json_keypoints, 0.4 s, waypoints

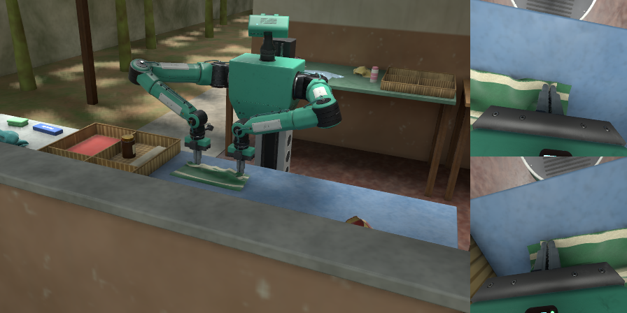R 437 -175 15, 0 -1 -100, 3 100 -1, 2. L 445 44 15, 0 0 -100, 1 100 0, 3. Base. Camera 2099 734 903, -84 -36 -41, -41 91 2
{"right": {"points": [436.8, -174.7, 134.6, 436.8, -186.5, 14.6, 437.5, -164.0, 14.5]}, "left": {"points": [444.9, 43.7, 134.7, 445.1, 55.3, 14.7, 445.0, 32.7, 14.7]}, "base": [0.0, 0.0, 0.000]}

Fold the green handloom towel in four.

{"right": {"points": [438.8, -174.3, 136.7, 438.7, -186.4, 16.7, 439.2, -163.2, 16.6]}, "left": {"points": [446.2, 43.8, 136.4, 446.6, 55.6, 16.4, 446.4, 31.9, 16.4]}, "base": [0.0, 0.1, 0.000]}
